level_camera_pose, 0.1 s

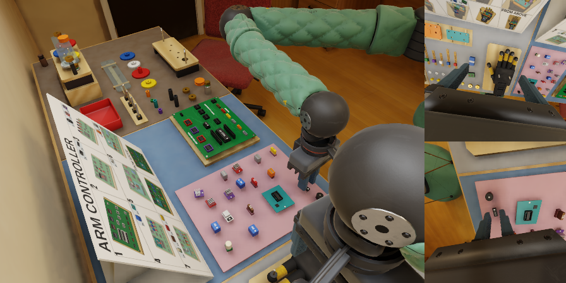R 190 596 447, 0 100 0, -79 1 -61, 20. L 120 395 135, 0 100 0, -46 0 89, 110. Camera 628, -4 71 71, 100 6 0
R547649362500600500421501439020 L530599284500600500454500589110

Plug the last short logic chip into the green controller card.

R547651362
